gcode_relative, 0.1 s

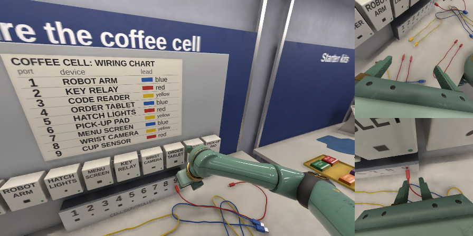R 539 -233 103, 48 4 -88, 7 -100 0, 27. L 425 317 215, 29 -57 -77, -89 -45 0, 110. Base. Head -24 20. Camera 173 -37 541, 86 -38 -34, -40 -92 0

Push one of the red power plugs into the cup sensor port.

T1 G91 G1 X-0.7 Y-11.3 Z-0.6 A0.1 B0.0 C3.5 S31.0
